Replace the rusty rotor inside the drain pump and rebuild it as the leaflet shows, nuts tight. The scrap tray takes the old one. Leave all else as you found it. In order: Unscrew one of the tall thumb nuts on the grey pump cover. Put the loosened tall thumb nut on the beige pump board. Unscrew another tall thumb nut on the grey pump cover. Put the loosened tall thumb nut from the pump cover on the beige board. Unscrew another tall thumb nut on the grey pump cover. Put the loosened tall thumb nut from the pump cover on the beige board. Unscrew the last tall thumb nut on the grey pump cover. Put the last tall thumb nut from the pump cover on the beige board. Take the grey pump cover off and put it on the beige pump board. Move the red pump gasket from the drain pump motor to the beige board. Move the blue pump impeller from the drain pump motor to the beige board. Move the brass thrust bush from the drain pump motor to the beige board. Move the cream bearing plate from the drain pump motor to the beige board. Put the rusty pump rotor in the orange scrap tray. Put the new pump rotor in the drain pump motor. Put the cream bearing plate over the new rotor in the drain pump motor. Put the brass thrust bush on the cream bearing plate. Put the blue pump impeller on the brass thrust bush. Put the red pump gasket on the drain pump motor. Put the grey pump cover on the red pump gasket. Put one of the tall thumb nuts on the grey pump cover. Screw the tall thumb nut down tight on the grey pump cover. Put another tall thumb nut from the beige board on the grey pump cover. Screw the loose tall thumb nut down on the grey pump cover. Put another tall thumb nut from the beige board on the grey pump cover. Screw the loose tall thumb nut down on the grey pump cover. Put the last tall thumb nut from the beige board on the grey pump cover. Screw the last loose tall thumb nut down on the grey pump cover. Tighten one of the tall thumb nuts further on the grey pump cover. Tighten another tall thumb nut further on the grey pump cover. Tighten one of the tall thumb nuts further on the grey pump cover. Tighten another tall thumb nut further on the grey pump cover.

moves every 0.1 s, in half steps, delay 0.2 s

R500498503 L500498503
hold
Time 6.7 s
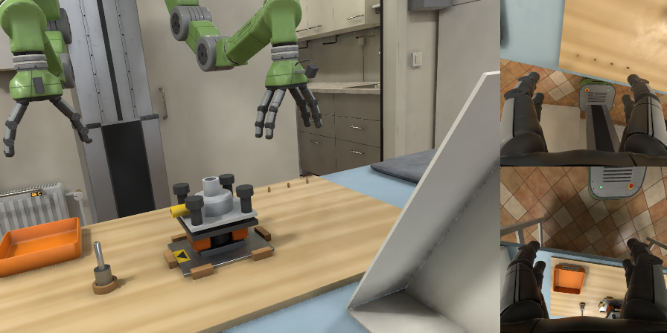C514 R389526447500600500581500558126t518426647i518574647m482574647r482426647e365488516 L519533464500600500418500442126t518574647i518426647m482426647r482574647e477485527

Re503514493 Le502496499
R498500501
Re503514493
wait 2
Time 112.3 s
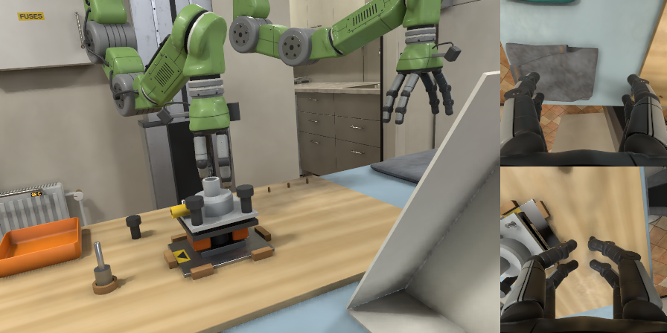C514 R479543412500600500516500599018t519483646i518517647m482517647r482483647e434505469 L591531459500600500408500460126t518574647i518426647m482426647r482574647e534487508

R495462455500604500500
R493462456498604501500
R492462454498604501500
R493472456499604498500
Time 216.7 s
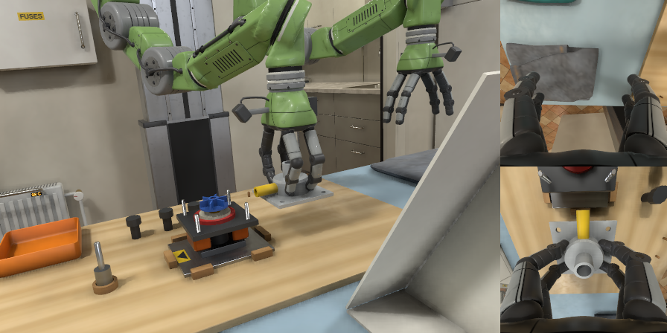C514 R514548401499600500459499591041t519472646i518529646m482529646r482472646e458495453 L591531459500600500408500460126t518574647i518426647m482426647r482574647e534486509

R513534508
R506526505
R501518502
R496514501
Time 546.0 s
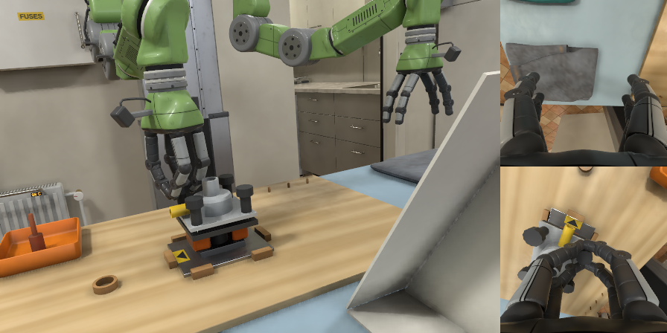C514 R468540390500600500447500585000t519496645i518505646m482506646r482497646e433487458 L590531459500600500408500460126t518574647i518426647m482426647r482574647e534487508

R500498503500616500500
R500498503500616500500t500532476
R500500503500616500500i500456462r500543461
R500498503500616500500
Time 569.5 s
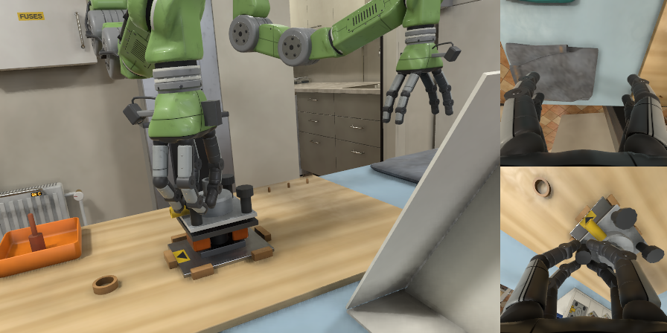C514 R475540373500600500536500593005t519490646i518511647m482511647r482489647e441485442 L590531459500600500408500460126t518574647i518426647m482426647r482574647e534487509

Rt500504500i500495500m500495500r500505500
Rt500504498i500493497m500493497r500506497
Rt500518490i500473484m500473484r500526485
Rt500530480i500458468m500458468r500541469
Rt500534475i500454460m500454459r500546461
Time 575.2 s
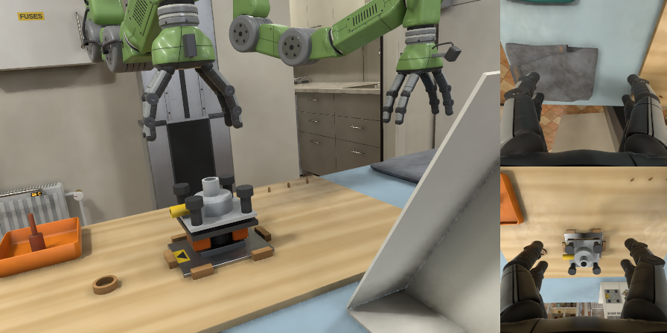C514 R473517401500600499592500540126t518429647i518573647m482573646r482427646e435481463 L590531459500600500408500460126t518574647i518426647m482426647r482574647e534487508

hold
hold
R497502500500482500500t500504500i500497500m500496500r500503500
R495506496500462500500t500509500i500491500m500491500r500509500
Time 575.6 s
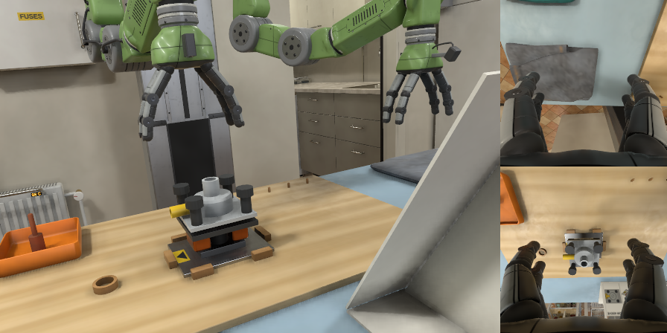C514 R473517401500600500592500540126t518426646i518574646m482574646r482426646e435481463 L590531459500600500408500460126t518574647i518426647m482426647r482574647e534487508

R493510493500444500500t500513500i500488500m500487500r500512500
R492512489500426500500t500511500i500488500m500488500r500511500
R490514485500410500500t500508500i500489500m500488500r500511500
R488516484500400500500t500505500i500488500m500488500r500511500
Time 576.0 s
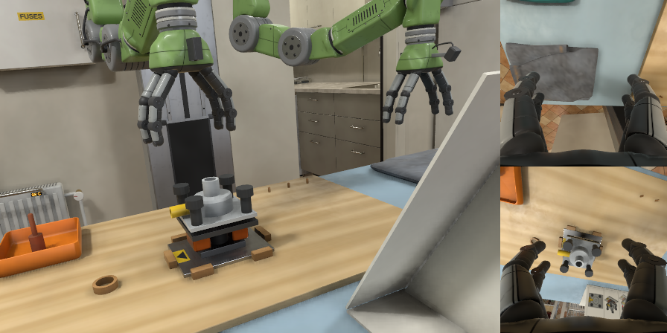C514 R472520399500600500561500579104t518440646i518560647m482560646r482439647e434480462 L590531459500600500408500460126t518574647i518426647m482426647r482574647e534487508

R490518485500396500500t500504500i500488500m500488500r500511500
R490518485499396498500t500505500i500488500m500488500r500511500
R490518485499394498500t500507500i500488500m500488500r500512500
R490518485499396498500t500508500i500488500m500488500r500512500
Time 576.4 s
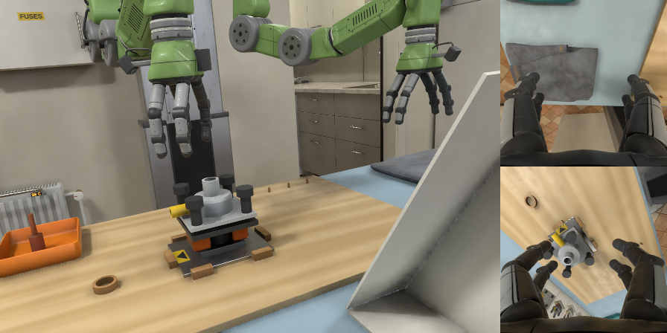C514 R470524395500600500496500600087t518445646i518548647m482548646r482451647e434478461 L590531459500600500408500460126t518574647i518426647m482426647r482574647e534487508

R490516485499402498500t500509500i500488500m500488500r500512500
R491516487498408501500t500509500i500488500m500488500r500512500
R490516490498418501500t500509500i500488500m500488500r500512500
R491516491499432498500t500510500i500488500m500488500r500512500
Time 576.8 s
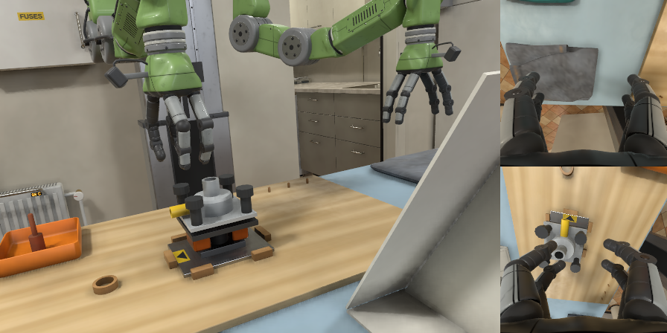C514 R469528392500600500428500570063t518456646i518534647m482534647r482465647e433476459 L590530459500600500408500460126t518574647i518426647m482426647r482574647e534487508

R494526495499454498500t500512500i500488500m500488500r500512500
R496536498500472500500t500512500i500489500m500490500r500512500
R497534500500486500500t500512500i500494500m500495500r500506500
R497526500t500512500i500496500m500496500r500505500
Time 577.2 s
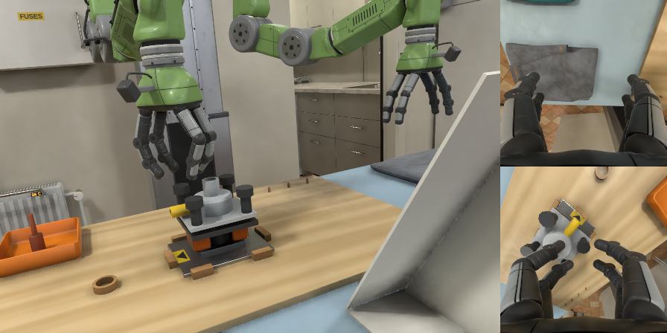C514 R468534390500600501407500538036t518469647i518521647m482520647r482478647e433477459 L590530459500600500408500460126t518574647i518426647m482426647r482574647e534487508

R498520501t500506500i500498499m500499499r500502499
R498514501t500508497i500485494m500485494r500516494
R500508503t500502500i500499500m500499500r500501500
R498504501t500503499i500496499m500497499r500504499
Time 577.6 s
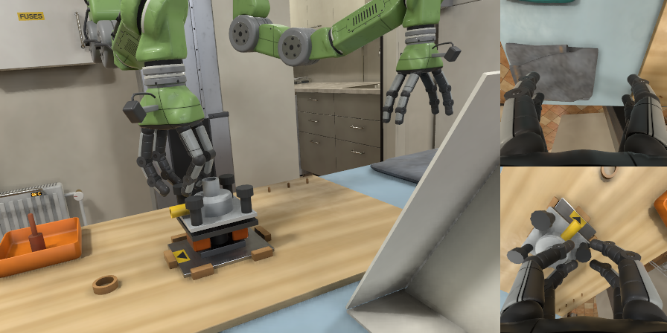C514 R468539390500600501407500536018t518480646i518515646m482515645r482485646e433480459 L590531459500600500408500460126t518574647i518426647m482426647r482574647e534487508

Rt500512496i500487494m500487495r500513494
Rt500501501i500504502m500504502r500496502
Rt500504499i500495498m500495498r500505498
Rt500494504i500513505m500510504r500490504
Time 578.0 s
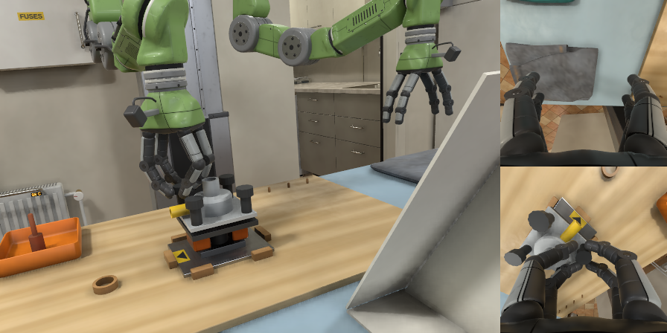C514 R468540390500600500407500536004t518488644i518508644m482509644r482491644e433480459 L590531459500600500408500460126t518574647i518426647m482426647r482574647e534487508

Rt500499502i500503503m500501502r500498502
Rt500501502i500501503m500500503r500500503
Rt500505500i500496500r500503501e501490502
Rt500506500i500493500m500495500r500505500
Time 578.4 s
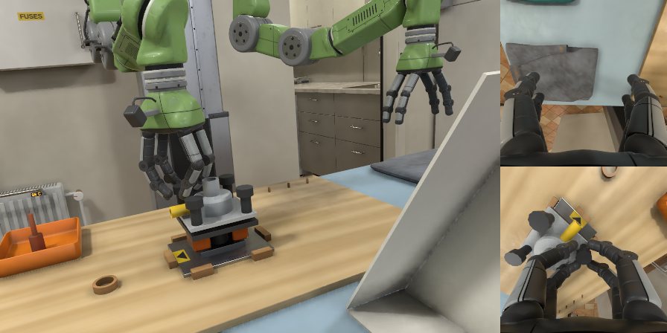C514 R468540390500600500407500536012t518485647i518513647m482512647r482488647e433480459 L590531459500600500408500460126t518574647i518426647m482426647r482574647e534487508

Rt500506500i500494500m500494500r500506500
Rt500505500i500494500r500506500
R500498503500504500500t500501499i500498499m500498499r500502499
R498498501500522500500t500511495i500483492m500484492r500516492
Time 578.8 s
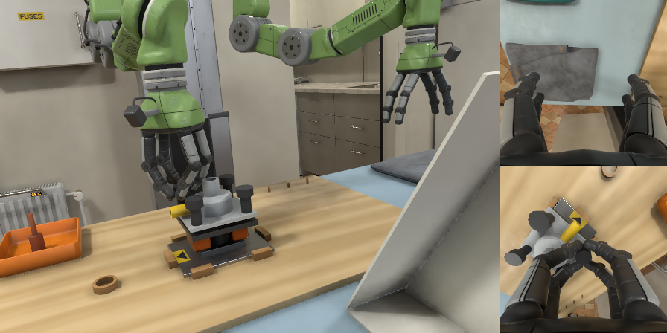C514 R468540390500600500407500536000t518492647i518507648m482507647r482493648e433479459 L590530459500600500408500460126t518574647i518426647m482426647r482574647e534487508

R497500502500544500500t500520489i500471482m500471482r500529482
R498498501499572498500i500471483e500506500
R500498503500596500500t500523487i500468479m500468479r500532479
R497498502500606500500t500525484i500464474m500464474r500535474
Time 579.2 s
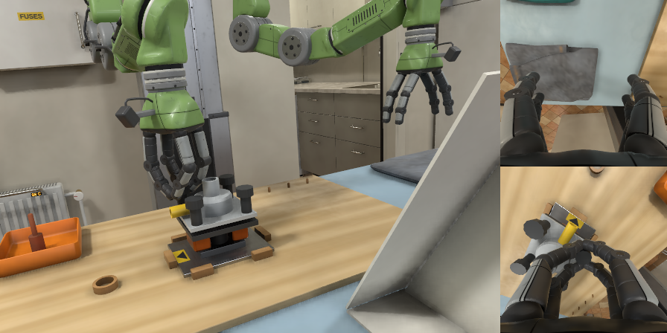C514 R468540390500600500424500564000t518494646i518504646m482505646r482495646e433480459 L590531459500600500408500460126t518574647i518426647m482426647r482574647e534487508

R498498501500608500500t500529481i500461469m500460470r500539470
R498498501500608500500t500528482i500462471m500461471r500538471
R498500501500606500500i500461470m500460470
R498500504500608500500t500531479i500458465m500457465r500541466
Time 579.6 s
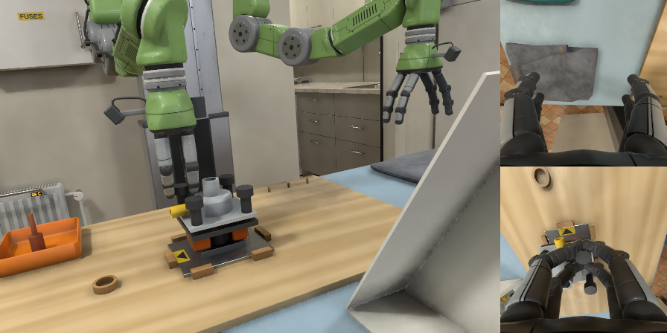C514 R468540390500600500494500600000t518494646i518504646m482505646r482496646e433484459 L590530459500600500408500460126t518574647i518426647m482426647r482574647e534487508

R498500504500608500500t500528482i500461470m500460470r500538471
R498500501500606500500t500531479i500458465m500457465r500541466
R497500500500608500500t500533475i500456460m500454460r500543461
R497500500500608500500t500532476r500543462e503506493
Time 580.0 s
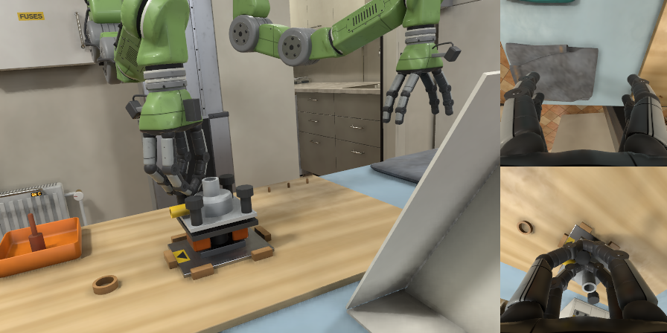C514 R468540390500600499568500573000t518496645i518502646m482504646r482498645e433488459 L591530459500600500408500460126t518574647i518426647m482426647r482574647e534487508

R498500501500608500500r500542463
R498498501500608500500
R500498503502600499500
R498498501500562500500t500528481i500461469m500458467r500536471
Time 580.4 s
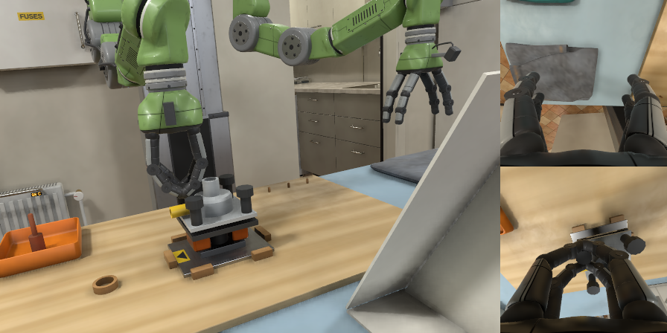C514 R468540390499600500600501499000t518496645i518503645m482505647r482499644e434491458 L590531459500600500408500460126t518574647i518426647m482426647r482574647e534487508

R498498501500520500500t500527482i500462470m500460469r500535473
Rt500527483i500463472m500460470r500534474
Rt500524485i500465475m500463474r500532478
Ri500466475r500531478
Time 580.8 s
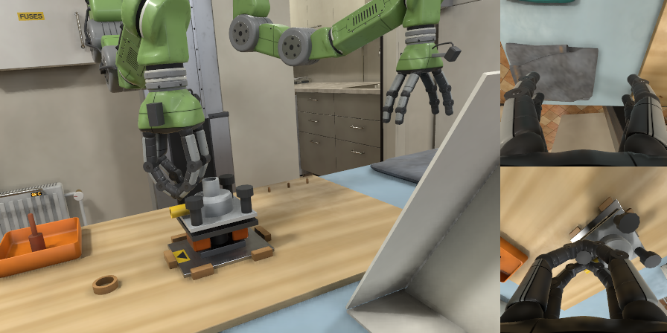C514 R468540390499600500596501472000t518495646i518503646m482507647r482498644e434492458 L590531459500600500408500460126t518574647i518426647m482426647r482574647e534487508

R497498502500492500500t500518490i500474483m500471482r500523486
R497498502500480500500t500504497i500493495m500490494r500504497
R498494501500452500500t500493501i500507500m500505499r500491502
R498490501500422500500t500492500i500509500m500506499r500489501
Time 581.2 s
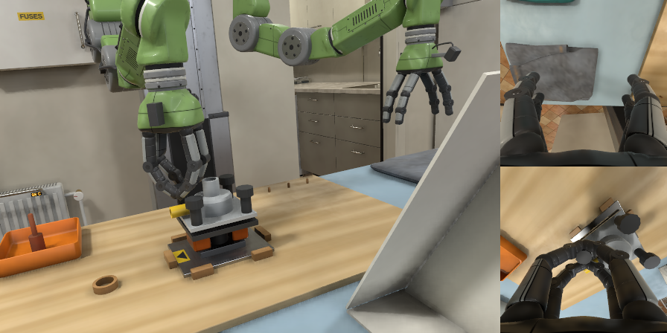C514 R468539390499600500599501484000t518494646i518505646m482507647r482496645e434491458 L591531459500600500408500460126t518574647i518426647m482426647r482574647e534487508

R497488502499410498500t500494501
R497490502499408498500r500495501
R500498503500408500500
R500506503500406500500
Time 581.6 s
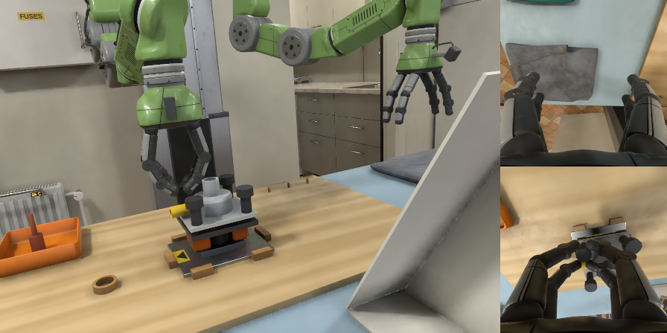C514 R468538390500600500587500549010t518487647i518513646m482512646r482487646e433488458 L590530459500600500408500460126t518574647i518426647m482426647r482574647e534487509

R498510501500406500500
R497508500500414500500
R498504501500448500500
Re500490503
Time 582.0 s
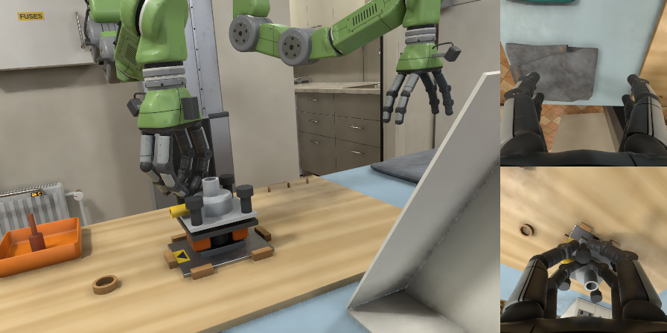C514 R468540390500600500539500592011t518487647i518513646m482513646r482487647e433486458 L591531459500600500408500460126t518574647i518426647m482426647r482574647e534487508

R498500504498498501500
hold
Rt500503500i500498500m500498500r500503500
Rt500505500i500496500m500496500r500506500
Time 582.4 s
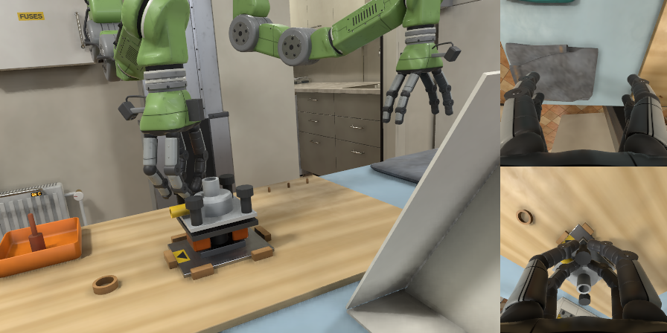C514 R468540390499600500536501593011t518487647i518513646m482513646r482487647e433486459 L590530459500600500408500460126t518574647i518426647m482426647r482574647e534487509

Rt500505500i500496500
Rt500505500i500496500m500495500r500506500
R498498501502504499500t500505500i500495500m500495500r500505500
R498498501500520500500
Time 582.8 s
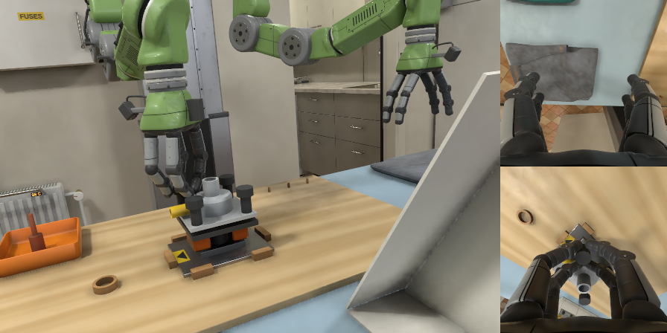C514 R468540390499600500536501593002t518492647i518510646m482509646r482491647e433486459 L590531459500600500408500460126t518574647i518426647m482426647r482574647e534487508

R498498501500544500500t500501500i500498500m500498500r500503499
R497500502500576500500t500515492i500480489m500480489r500522488
R497500502499600498500t500527483i500465476m500465476r500537474
R498500501499610498500t500535474i500455461m500455460r500546459
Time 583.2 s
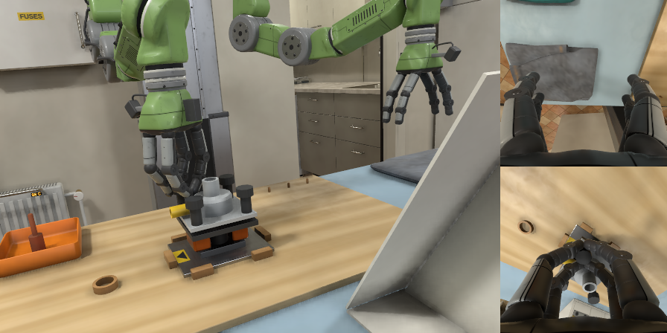C514 R468539390499600500565500576000t518495647i518506646m482506646r482495647e433487458 L590530459500600500408500460126t518574647i518426647m482426647r482574647e534487508

R498500501500612500500e502510496
R497500502500614500500i500456462m500455461
R500498503500606500500
R498498501500566500500t500532477i500459467m500457465r500542464
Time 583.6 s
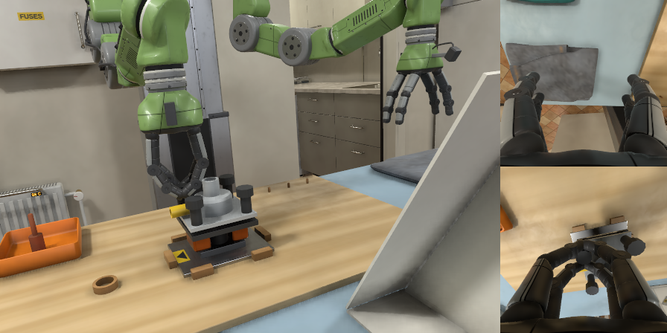C514 R468540390500600500600500501000t518496646i518505645m482506646r482497646e433491458 L590531459500600500408500460126t518574647i518426647m482426647r482574647e534487508

Rt500532476i500458465m500456464r500543463
Rt500532477i500459466m500457465r500543464
Rt500527482i500465474m500463473r500537472
Rt500528481i500463473m500462472r500538471
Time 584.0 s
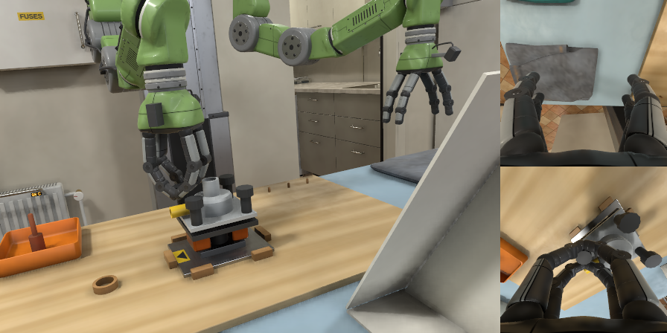C514 R468540390500600500596500472000t518496646i518505645m482506646r482497646e434492458 L590530459500600500408500460126t518574647i518426647m482426647r482574647e534487509

Rt500519487i500473482m500471481r500528480
Rt500502496i500493495m500492494r500506494
Rt500489500i500509501m500509500r500489500
Rt500489501i500512502m500511501r500487501
Rm500510502r500489502
hold
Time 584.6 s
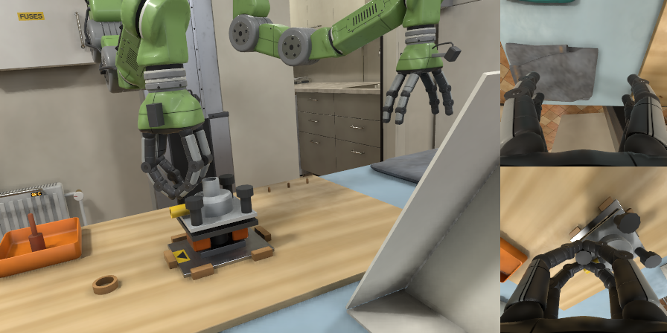C514 R468540390500600500596500472006t518488646i518510645m482511645r482490645e434492458 L590531459500600500408500460126t518574647i518426647m482426647r482574647e534487508

hold
Ri500501500
R498494501
R498488501
R497480502
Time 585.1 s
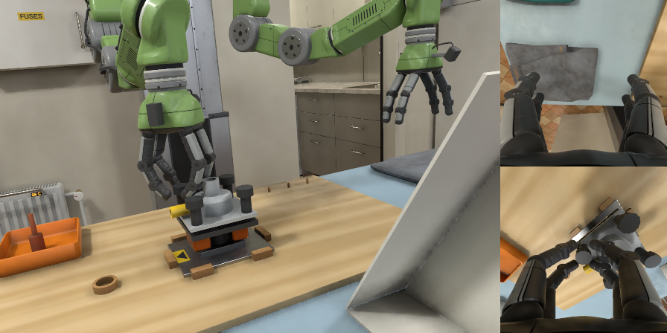C514 R468539390500600500596500472017t518484647i518517647m482516647r482484647e434492458 L590531459500600500408500460126t518574647i518426647m482426647r482574647e534487508

R497472502500498500500
R498464501500478500500
R498462501500460500500
R497476502500470500500
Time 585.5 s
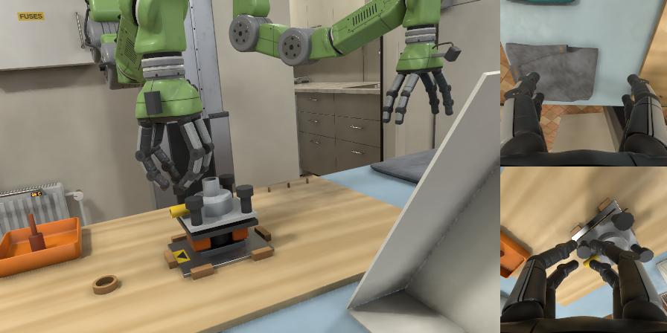C514 R468534390500600500598500479017t518484647i518517647m482516647r482484647e434489458 L590530459500600500408500460126t518574647i518426647m482426647r482574647e534487508

R497492502
R498498501
hold
hold
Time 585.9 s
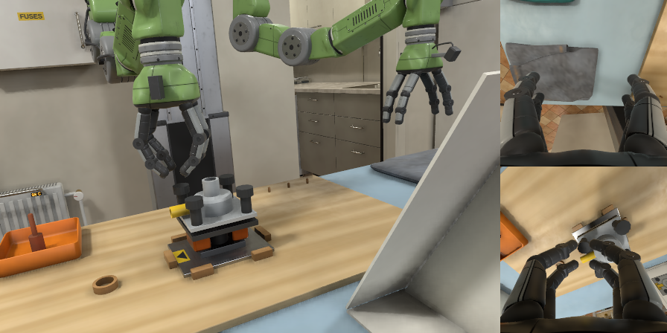C514 R468531390500600500600500492017t518484647i518517647m482516647r482484647e434487457 L590531459500600500408500460126t518574647i518426647m482426647r482574647e534487508

hold
R504484517500482500500t500494500i500505500m500505500r500495500
R511468529500466500500t500489500i500511500m500511500r500489500
R515458536500458500500t500484500i500516500m500516500r500484500
R515458536501458502500t500483500i500518500m500518500r500482500
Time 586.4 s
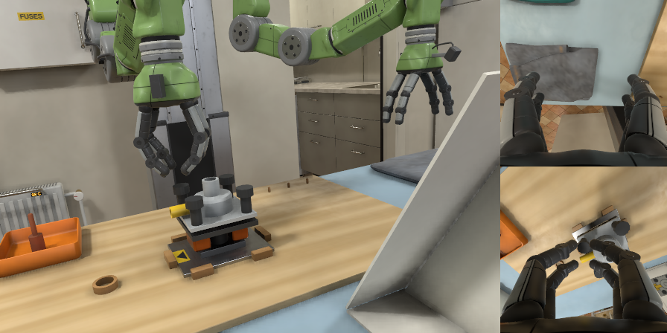C514 R469528392500600500600500501022t518481647i518519647m482519647r482482647e434485459 L590531459500600500408500460126t518574647i518426647m482426647r482574647e534487508

R515464531503462500500t500482500i500519500m500519500r500481500
R511472526502468499500t500482500i500519500m500519500r500481500
R508478519500476500500t500482500i500519500m500519500r500481500
R505484514500484500500t500482500i500519500m500519500r500481500
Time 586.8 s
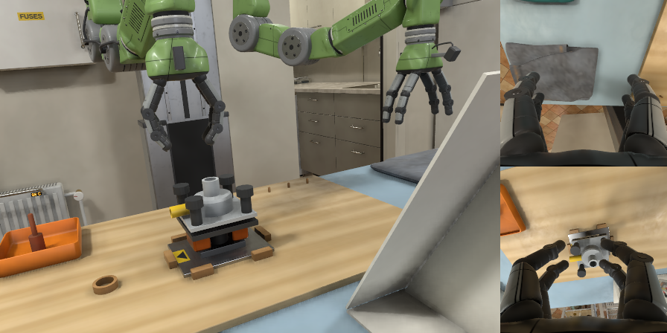C514 R472520400500600500594500533069t518457647i518542647m482542647r482458647e434480463 L591531459500600500408500460126t518574647i518426647m482426647r482574647e534487508

R501490509502492499500t500482499i500519499m500519499r500481499
Rt500485500i500519499m500519499r500481499
Rt500489500i500515499m500515499r500485499
hold
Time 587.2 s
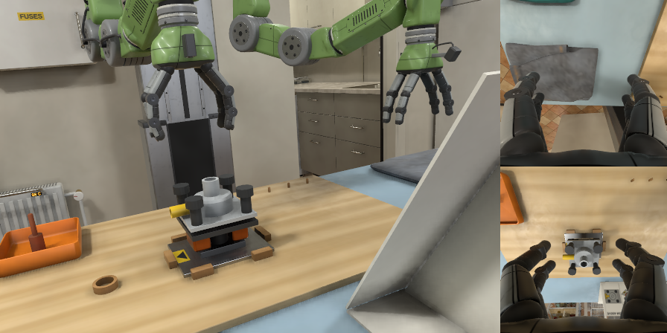C514 R473517402500600500591500541109t518437647i518562647m482562647r482438647e434478464 L590531459500600500408500460126t518574647i518426647m482426647r482574647e534487508

Rt500495500m500503500
hold
hold
hold
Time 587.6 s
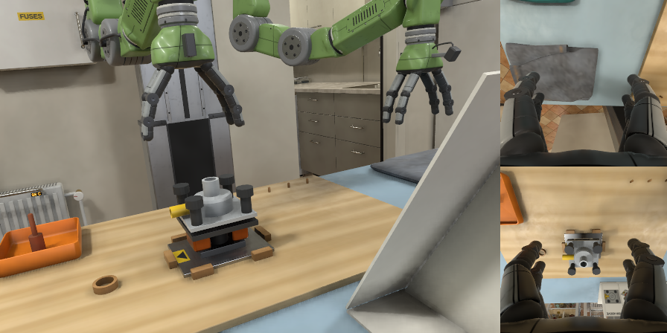C514 R473517402500600500591500540126t518427647i518574646m482574646r482426646e434478464 L590531459500600500408500460126t518574647i518426647m482426647r482574647e534487508

hold
hold
hold
hold
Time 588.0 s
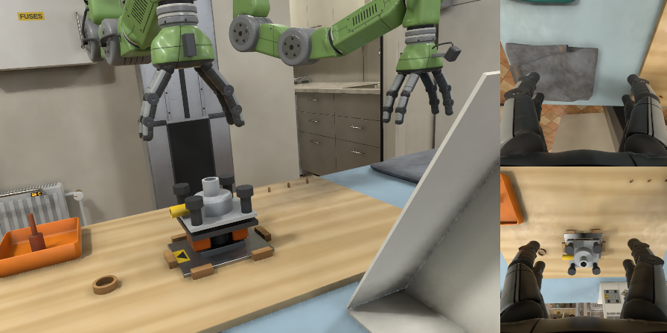C514 R473517402500600500591500540126t518426647i518574646m482574646r482426646e434478464 L590531459500600500408500460126t518574647i518426647m482426647r482574647e534487508

hold
hold
hold
hold
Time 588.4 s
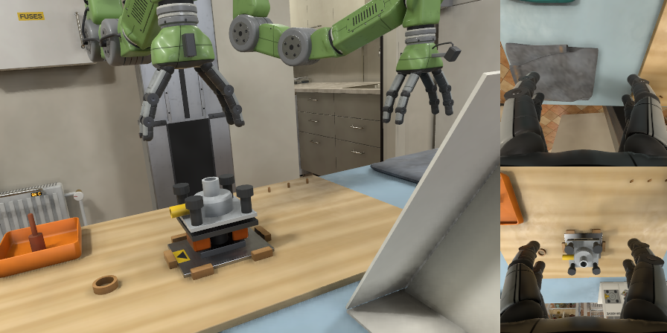C514 R473517401500600500591500540126t518426647i518574646m482574646r482426646e434478464 L590531459500600500408500460126t518574647i518426647m482426647r482574647e534487508

done
